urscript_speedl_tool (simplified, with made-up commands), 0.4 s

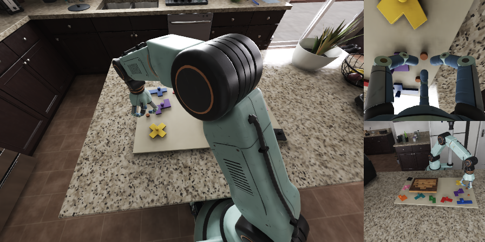R -180 508 381, 0 100 0, -98 0 20, 27, tips 0 -22 133, 19 11 132, -19 11 132. Base. Camera 554, 0 84 54, 100 0 0

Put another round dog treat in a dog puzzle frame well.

speedl(in_tool([0.003, -0.003, 0.035, 0.00, 0.00, -0.02]), a=5)
rq_move(206)
set_thumb([0.000, 0.000, 0.000])
set_index([0.000, 0.000, 0.000])
set_middle([0.000, 0.000, 0.000])
set_base([0.000, 0.000, 0.000])
